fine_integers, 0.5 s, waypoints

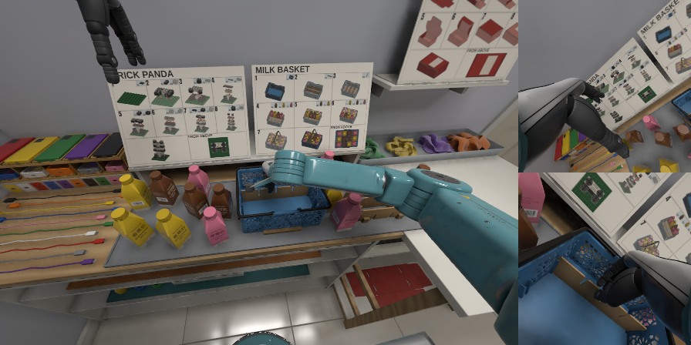R 541 -114 78, 6 -1 -100, 100 -5 7, 8, tips 14 35 124, 21 57 125, 4 58 124. L 542 148 442, 0 0 -100, -100 0 0, 96, tips 15 12 123, 21 -106 124, 4 -106 125. Camera 170 -14 513, 71 -13 -69, -18 -98 0
54145,-11426,7795,22373,21337,663,762,1437,3481,12418,2056,5719,12512,403,5768,12404,54237,14790,44177,-22217,22211,2,9600,1519,1197,12310,2118,-10566,12424,410,-10619,12530

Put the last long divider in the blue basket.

54056,-11367,11723,22367,21340,652,1846,1533,2940,12424,2137,6345,12550,404,6299,12510,54233,14782,44173,-22215,22213,1,9600,1519,1197,12310,2118,-10566,12424,410,-10619,12530
